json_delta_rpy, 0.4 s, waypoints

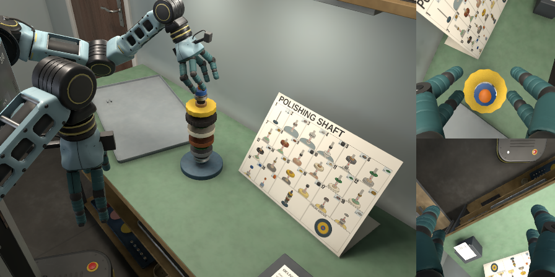R 339 -333 352, 0 0 -100, 0 100 0, 112, tips 19 -66 131, 19 66 131, -19 66 131, -19 -66 131. L 625 76 336, 38 -33 -86, -65 -76 0, 60, tips 19 39 132, 19 -36 132, -19 -38 132, -19 38 132. Base. Camera 453 -816 812, 16 78 -60, 98 -20 0

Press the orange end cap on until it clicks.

{"right": {"position": {"x": 0.5, "y": 0.1, "z": -0.2}, "rotation": {"roll": -0.1, "pitch": -0.1, "yaw": 0.0}}, "left": {"position": {"x": -25.8, "y": 23.3, "z": 12.4}, "rotation": {"roll": 0.2, "pitch": 0.2, "yaw": 0.2}, "grip": 0.62, "thumb": {"thumb_x": 0.0, "thumb_y": 3.8, "thumb_z": -0.4}, "index": {"index_x": 0.0, "index_y": -5.4, "index_z": -0.4}, "middle": {"middle_x": 0.0, "middle_y": -5.7, "middle_z": -1.0}, "ring": {"ring_x": 0.0, "ring_y": 5.5, "ring_z": -0.9}}, "base": {"forward": 0.0, "left": 0.1, "turn_left": 0.1}}
